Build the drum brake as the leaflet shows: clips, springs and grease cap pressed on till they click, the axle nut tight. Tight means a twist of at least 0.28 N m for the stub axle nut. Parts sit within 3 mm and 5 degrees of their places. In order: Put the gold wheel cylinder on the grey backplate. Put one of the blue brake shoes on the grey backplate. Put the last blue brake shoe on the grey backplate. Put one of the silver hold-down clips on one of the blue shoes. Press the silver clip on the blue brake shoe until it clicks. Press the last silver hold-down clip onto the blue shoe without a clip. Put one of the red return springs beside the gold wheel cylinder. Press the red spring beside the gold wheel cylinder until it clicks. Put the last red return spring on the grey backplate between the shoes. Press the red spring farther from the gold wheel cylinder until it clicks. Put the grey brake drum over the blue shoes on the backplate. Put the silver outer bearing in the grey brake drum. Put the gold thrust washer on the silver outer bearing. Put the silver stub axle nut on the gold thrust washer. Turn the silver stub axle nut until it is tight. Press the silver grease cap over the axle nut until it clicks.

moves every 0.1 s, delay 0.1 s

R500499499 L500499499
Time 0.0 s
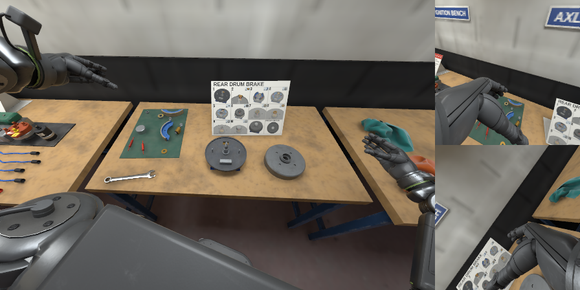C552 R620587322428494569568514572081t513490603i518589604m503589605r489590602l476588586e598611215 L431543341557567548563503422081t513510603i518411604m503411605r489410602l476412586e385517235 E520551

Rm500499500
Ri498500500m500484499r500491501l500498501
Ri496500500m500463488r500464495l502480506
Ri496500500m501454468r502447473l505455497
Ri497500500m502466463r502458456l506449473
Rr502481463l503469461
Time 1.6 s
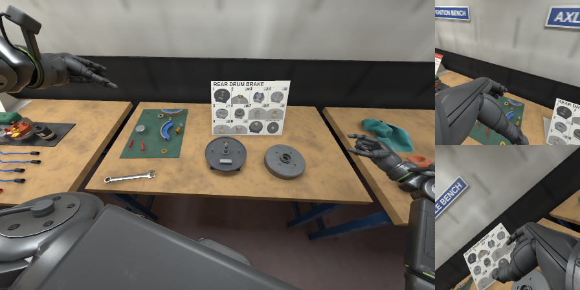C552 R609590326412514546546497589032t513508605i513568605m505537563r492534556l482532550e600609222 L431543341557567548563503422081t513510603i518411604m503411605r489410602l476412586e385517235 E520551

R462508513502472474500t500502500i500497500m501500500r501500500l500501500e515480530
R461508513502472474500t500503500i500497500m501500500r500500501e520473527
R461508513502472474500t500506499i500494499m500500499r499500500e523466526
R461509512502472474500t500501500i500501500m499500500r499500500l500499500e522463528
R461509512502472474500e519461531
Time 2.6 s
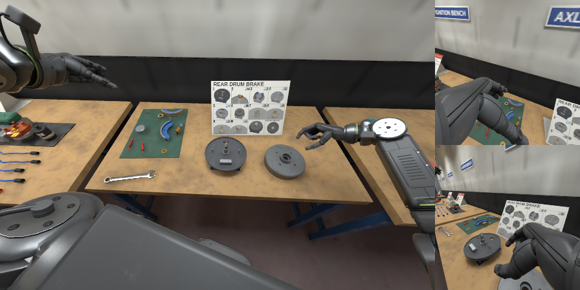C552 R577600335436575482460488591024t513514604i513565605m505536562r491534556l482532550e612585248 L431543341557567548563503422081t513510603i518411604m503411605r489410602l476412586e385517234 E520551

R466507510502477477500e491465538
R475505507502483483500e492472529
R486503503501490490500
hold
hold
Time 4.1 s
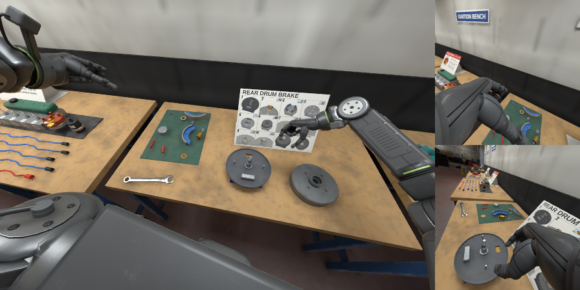C552 R566603339464588470436500577025t513514604i513565605m505536562r491534556l482532550e611571257 L430543341557567548563503422081t513510603i518411604m503411605r489410602l476412586e386517234 E520551

B542548574
B541548573
B540546570
B537542564
B532536556
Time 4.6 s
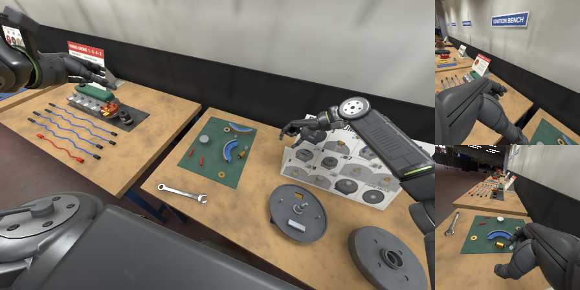C552 R566603338464588470436500577025t513514604i513565605m505536562r491534556l482532550e612571255 L431543340557567548563503422081t513510603i518411604m503411605r489410602l476412586e387517233 E520551

B526529545
B519520533
B511511519
hold
hold
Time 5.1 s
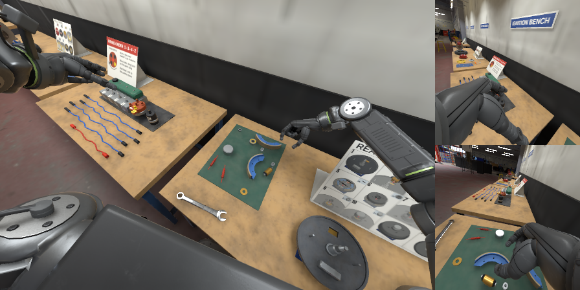C552 R567603338464588470436501577025t513514604i513565605m505536562r491534556l482532550e611571260 L431543340557567548563503422081t513510603i518411604m503411605r489410602l476412586e387517232 E520551

hold
hold
hold
hold
hold
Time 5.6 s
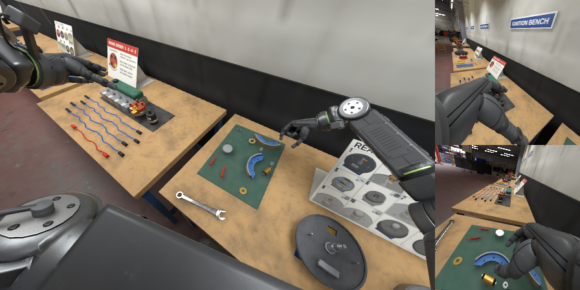C552 R566603339464588470436500577025t513514604i513565605m505536562r491534556l482532550e609571262 L431543341557567548563503422081t513510603i518411604m503411605r489410602l476412586e385517234 E520551

hold
hold
E486501
E459503
E425506
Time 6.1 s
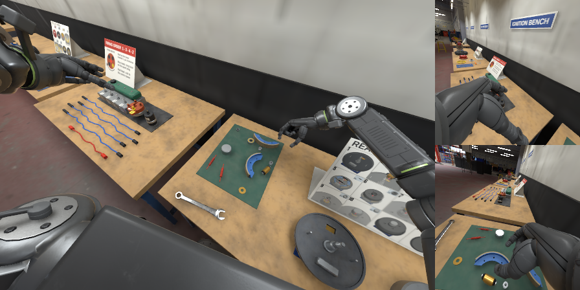C552 R563603341465588469434500575025t513514604i513565605m505536562r491534556l482532550e608571265 L428543339555567550565503424081t513510603i518411604m503411605r489410602l476412586e385517231 E518551

E397508
E381509
E383509
E403507
E437505
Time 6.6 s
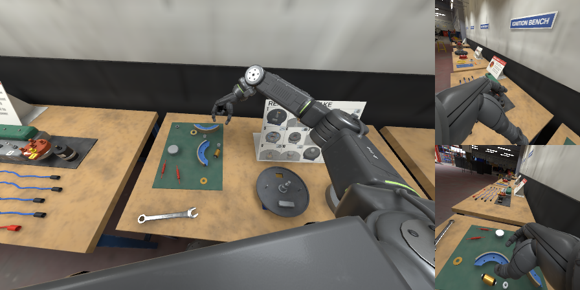C554 R496602359486588455404500529025t513514604i513565605m505536562r491534556l482532550e574571318 L382542285521567572595503470081t513510603i518411604m503411605r489410602l476412586e403516171 E486554

hold
hold
hold
hold
hold
hold
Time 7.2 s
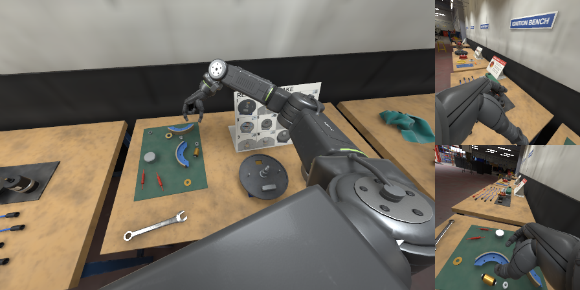C555 R476602357494588453401500513025t513514604i513565605m505536562r491534556l482532550e559570330 L375542266509567574599503485081t513510603i518411604m503411605r489410602l476412586e414516157 E477554

R500508499e499500500
R500519499e499501500
R500534498e498508498
R500546498e495516496
R499556497e492522494
R499561497501499500500
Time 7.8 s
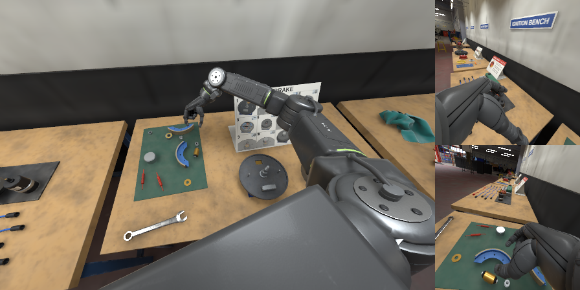C555 R475611356494588453401500513025t513514604i513565605m505536562r491534556l482532550e559572329 L375542266509567574599503485081t513510603i518411604m503411605r489410602l476412586e414516157 E477554

R499560497
R499555497
R500545497
R500533498
R500520498
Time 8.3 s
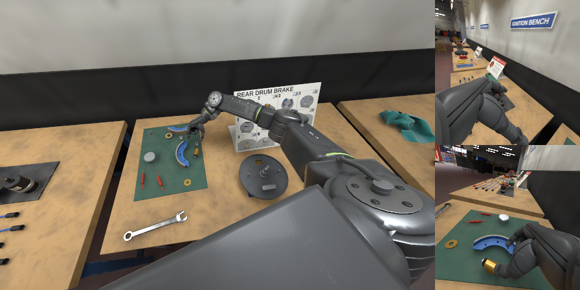C555 R475634356494588453401500512025t513514604i513565605m505536562r491534556l482532550e554582326 L375542266509567574599503485081t513510603i518411604m503411605r489410602l476412586e414516157 E477554

hold
hold
hold
hold
hold
hold
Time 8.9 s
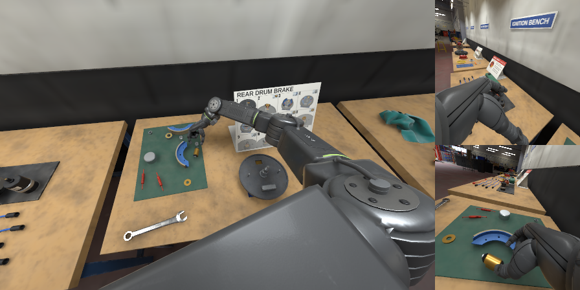C555 R474639355494588454401500512025t513514604i513565605m505536562r491534556l482532550e552584325 L375542266509567574599503485081t513510603i518411604m503411605r489410602l476412586e414516157 E477554

hold
R502498499
hold
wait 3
R498507497
R496515495
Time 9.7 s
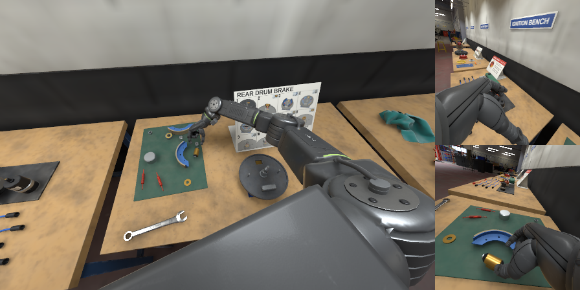C555 R475639355494588454401500512025t513514604i513565605m505536562r491534556l482532550e552584325 L375542266509567574599503485081t513510603i518411604m503411605r489410602l476412586e414516157 E477554

R496522492
R498525490500500501500
R499523490
R500519491
R500515493
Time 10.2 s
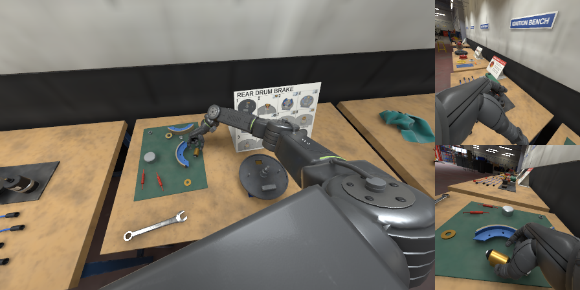C555 R473648352494588453401500512025t513514604i513565605m505536562r491534556l482532550e550588323 L375542266509567574599503485081t513510603i518411604m503411605r489410602l476412586e414516157 E477554

R500513494
hold
R501504497
hold
hold
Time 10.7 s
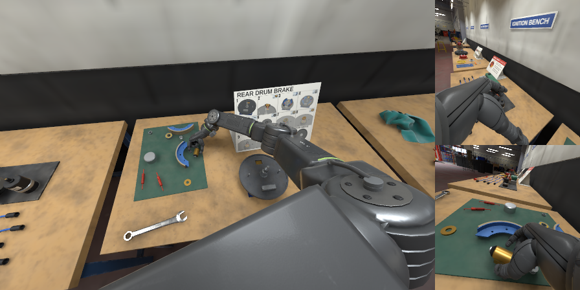C555 R473652350494588453401499512025t513514604i513565605m505536562r491534556l482532550e549591321 L375542266509567574599503485081t513510603i518411604m503411605r489410602l476412586e414516157 E477554

hold
Rt500503500i500498500
Rt500505500i500496500
Rt500505500i500496500
Rt500505500i500496500
Rt500504500i500496500
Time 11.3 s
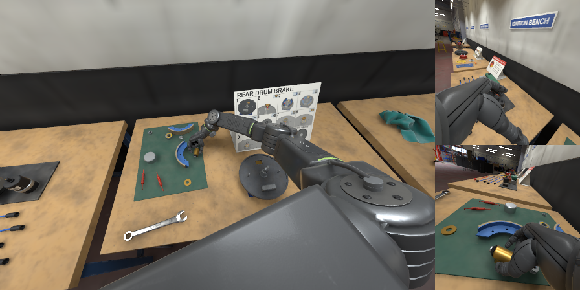C555 R473652350494588453401499512018t513518605i513561605m505536562r491534556l482532550e549591321 L375542266509567574599503485081t513510603i518411604m503411605r489410602l476412586e414516157 E477554

Rt500504500i500496500
Rt500504500i500496500
Rt500499500i500496500
Ri500496500
Ri500496500
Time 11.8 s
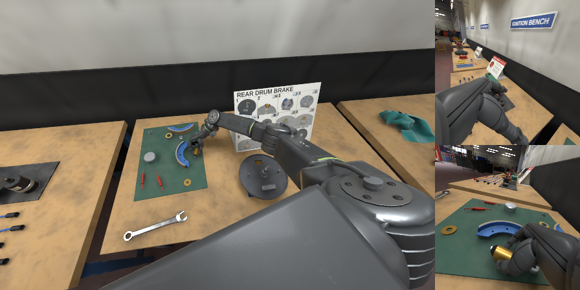C555 R473652350494588453401499512013t513520605i513556605m505536562r491534556l482532550e549591321 L375542266509567574599503485081t513510603i518411604m503411605r489410602l476412586e414516157 E477554

Ri500496500
Rt500504499i500497499
Rt501512497i501491497m500500499r500500498l500501499
Rt501516496i502487495m500500497l501500498
Rr501500497l501500498
Ri502487496m500500497l501500498
Rm500500497r500500498l501500498
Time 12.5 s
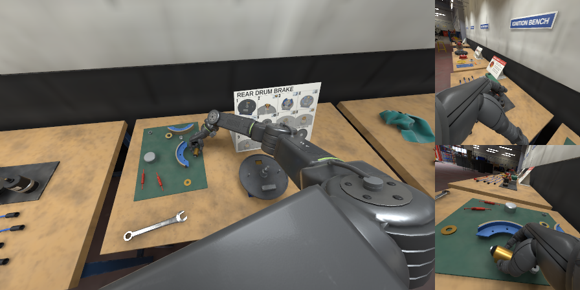C555 R473652350494588453401499512010t512522604i513553605m505537560r491534554l482533548e549591321 L375542266509567574599503485081t513510603i518411604m503411605r489410602l476412586e414516157 E477554

Rt502515496r500500498l501500498
Ri502486495m500500497r500500498l500500498
Rt502515496r500500498l500500498
Ri502485495m500500498r500500498l500500498
Rt502516496m500500498r500500498
Rt502516495i502485494r500501498l500501499
Rt502517495i502484494m500501498
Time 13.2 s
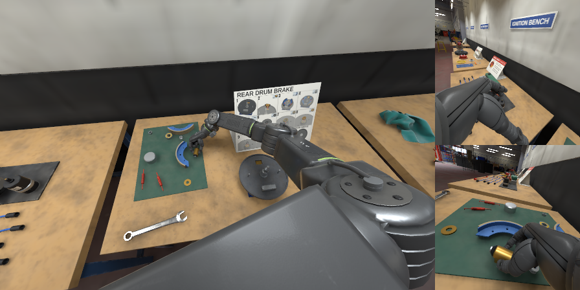C555 R473652350494588453401499512010t512522604i513553605m505537555r492533549l482533544e549591321 L375542266509567574599503485081t513510603i518411604m503411605r489410602l476412586e414516157 E477554

Rl500501499
R501493500i503483494r499501499
R501482500t502518495l500501499e507490506
R504470499500501500500
R509459497500502500500i503482493r500501499
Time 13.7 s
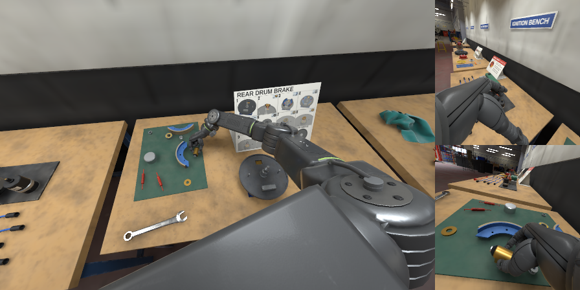C555 R473651350494588453401499512010t512522604i513553605m505538553r492535547l482534543e550590322 L375542266509567574599503485081t513510603i518411604m503411605r489410602l476412586e414516157 E477554

R519451495500505500500
R530444493500509500500
R540440491500511500500
R547440489499513500500e567468491
R551448487499516501500e568467484
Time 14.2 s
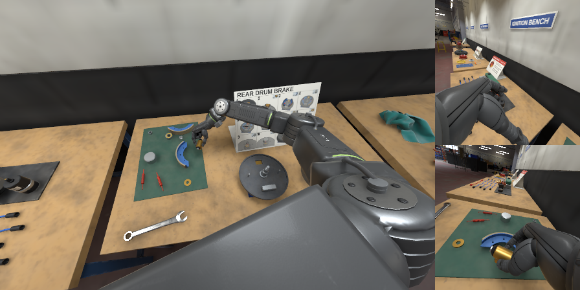C555 R481632349490589455402500521010t512523604i513553605m505538553r492536547l482535543e568582323 L375542266509567574599503485081t513510603i518411604m503411605r489410602l476412586e414516157 E477554

R553460487499522501500
R555474486499528500500
R558486485499533500500
R560493484499536501500
R562497483499537501500
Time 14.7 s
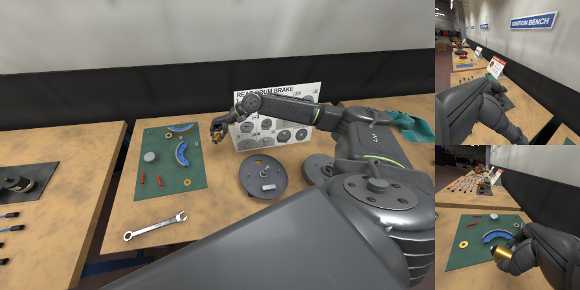C555 R501616344476589461414500551010t512523604i513553605m505538553r492536547l482535543e596568313 L375542266509567574599503485081t513510603i518411604m503411605r489410602l476412586e414516157 E477554

R562498482499537501500
R561498482500537501500
R557501482500536501500
R552505483499535501500
R544510485499529501500
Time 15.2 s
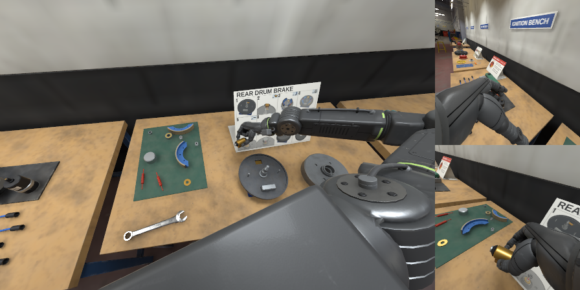C555 R526616339459589479452499588010t512523604i513553605m505538553r492536547l482535543e615551291 L375542266509567574599503485081t513510603i518411604m503411605r489410602l476412586e413516157 E477554

R536515489500520501500
R529521492500513500500
R523526494500508500500
R520529494500507500500
R518530494500506500500
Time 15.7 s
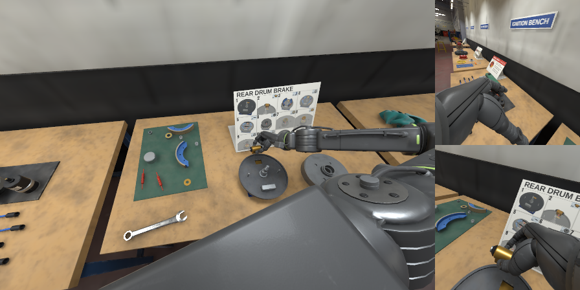C555 R540623335454588491479499598010t512523604i513553605m505538553r492536547l482535543e619545282 L375542266509567574599503485081t513510603i518411604m503411605r489410602l476412586e413516157 E477554

R517529494500506500500
R515527495500505500500
R512521496
hold
R503505498500501499500
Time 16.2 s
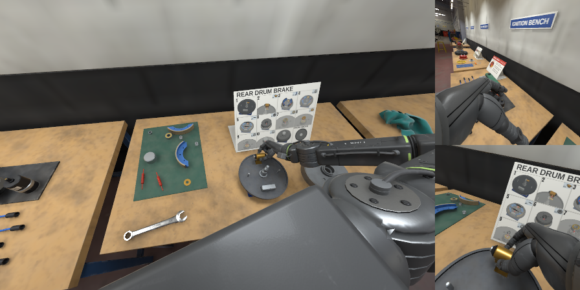C555 R547635333453588495487499599010t512523604i513553605m505538553r492536547l482535543e619549282 L375542266509567574599503485081t513510603i518411604m503411605r489410602l476412586e413516157 E477554

hold
hold
hold
hold
hold
R500500500
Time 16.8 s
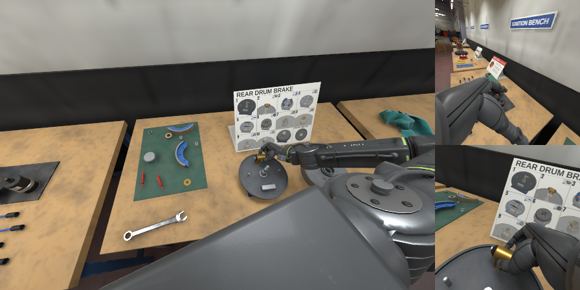C555 R548636333453588495488499599010t512523604i513553605m505538553r492536547l482535543e619549282 L375542266509567574599503485081t513510603i518411604m503411605r489410602l476412586e413516157 E477554

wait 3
R501502500504500505500
R501505500509500509500
R501507499511499512500
R500506497510499511500e501514494 Le500500499
R498506496507499508500e500513495
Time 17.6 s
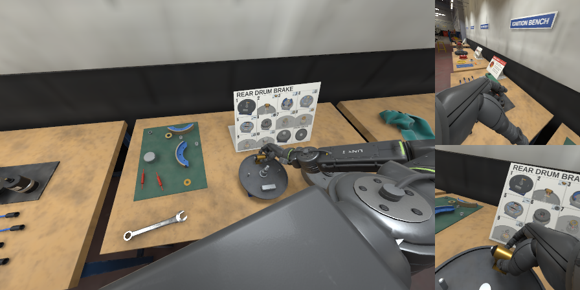C555 R548638333447585502488491599010t512523604i513553605m505538553r492536547l482535543e619551281 L375542266509567574599503485081t513510603i518411604m503411605r489410602l476412586e413516157 E477554

R497507497
R498507498502500501500
hold
hold
R500500499
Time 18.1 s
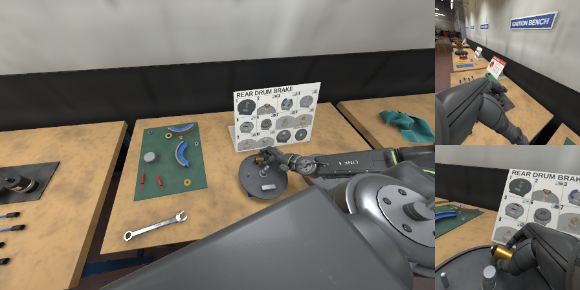C555 R547641333442581507489484598010t512523604i513553605m505538553r492536547l482535543e619555282 L375542266509567574599503485081t513510603i518411604m503411605r489410602l476412586e413516157 E477554

hold
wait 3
R500500500499500500500
hold
R500501500499499500500
R500501500499499499500
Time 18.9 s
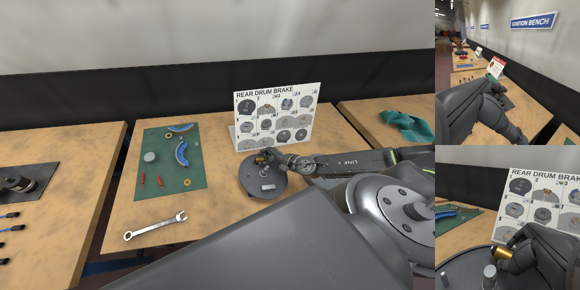C555 R547641333442581506489484598010t512523604i513553605m505538553r492536547l482535543e619555282 L375542266509567574599503485081t513510603i518411604m503411605r489410602l476412586e413516157 E477554

R501501499
R502501499499500499500
R503501498t502519494i503483494r500501500
R504501498498500499500
R503501499497500498500
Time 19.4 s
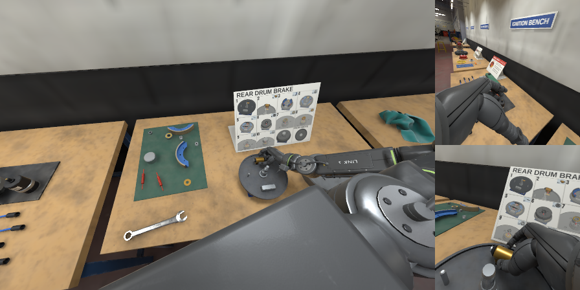C555 R548641333443582505488485598010t512523604i513553605m505538553r492536547l482535543e619555282 L375542266509567574599503485081t513510603i518411604m503411605r489410602l476412586e413516157 E477554

R501502501495500496500
R500502502494500494500
R498502502493500493500
R498501503492500492500
R498502502492500493500
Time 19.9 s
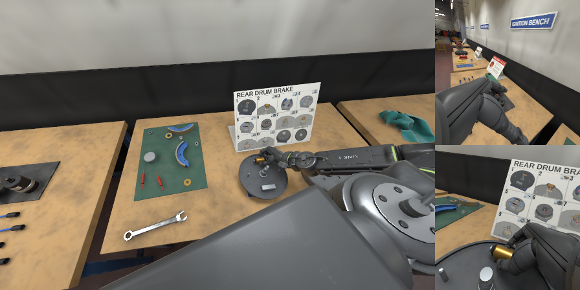C555 R548642333447585500487493599009t513523604i513552605m505538553r492536547l482535543e619554283 L375542266509567574599503485081t513510603i518411604m503411605r489410602l476412586e413516157 E477554

R498502501494500495500
R498502501
R498502501
R498503500
R499504500
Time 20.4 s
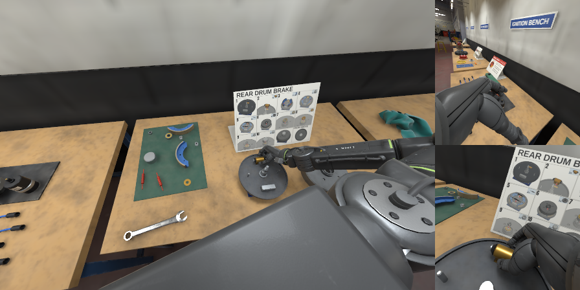C555 R548643333453588493487501599008t513524604i513551605m505538552r492536547l482535543e618553285 L375542266509567574599503485081t513510603i518411604m503411605r489410602l476412586e413516157 E477554

R499504500
hold
hold
hold
hold
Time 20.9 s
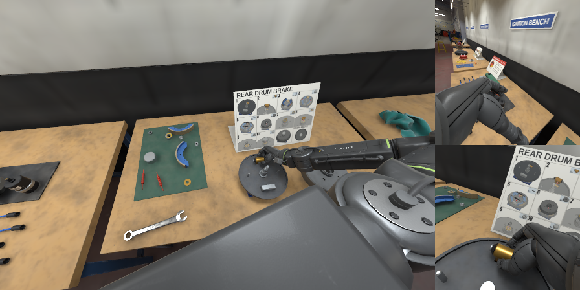C555 R548644333453588493487501599008t513524604i513551604m505538552r492536547l482535543e618554286 L375542266509567574599503485081t513510603i518411604m503411605r489410602l476412586e413516158 E477554

R499499501496499502500
R500497502492499505500
R499497501489499507500
R499497500487500508500
R499498500487500508500
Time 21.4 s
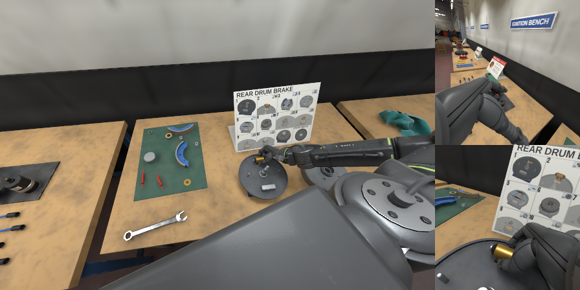C555 R547643333450586487486507599008t512524604i513551605m505538552r492536547l482535543e618553286 L375542266509567574599503485081t513510603i518411604m503411605r489410602l476412586e413516157 E477554

R500499501489500507500
R500501502493500505500
R500502502
R500502501498500501500
R500501500
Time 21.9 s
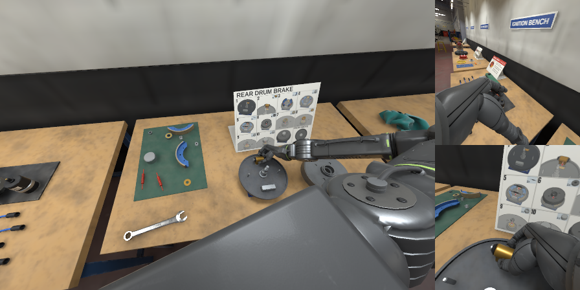C555 R547643333443578476485519597008t512524604i513551605m505538552r492536547l482535543e617552288 L375542266509567574599503485081t513510603i518411604m503411605r489410602l476412586e413516157 E477554

R501501500
R501500502
R502500503
R503500504
hold
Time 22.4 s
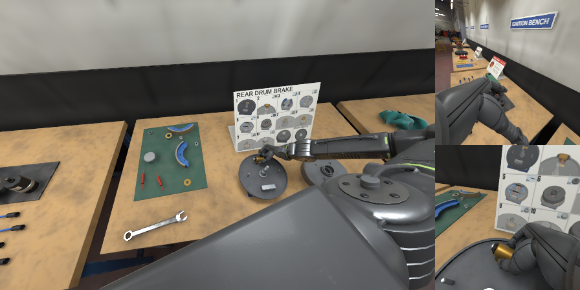C555 R547644334443578475485520597008t513524604i513551605m505538552r492536547l482535543e616553289 L375542266509567574599503485081t513510603i518411604m503411605r489410602l476412586e413516157 E477554

hold
R501500501502500498500
R501500500504500497500
R501501499507500496500
R500501499510500495500
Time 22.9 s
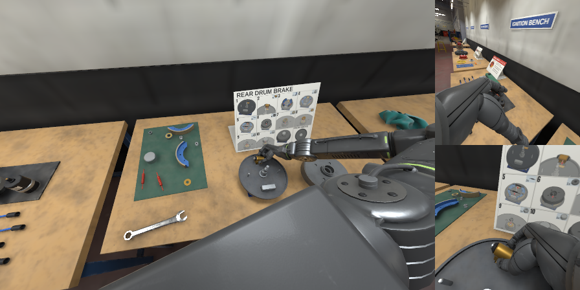C555 R548644334444579476485519597008t514524604i513551605m505538552r492536547l482535543e617553289 L375542266509567574599503485081t513510603i518411604m503411605r489410602l476412586e413516158 E477554

R499501498513501494500
R498500498514501494500
R498500499513500495500
R497501499509500496500
L500500501
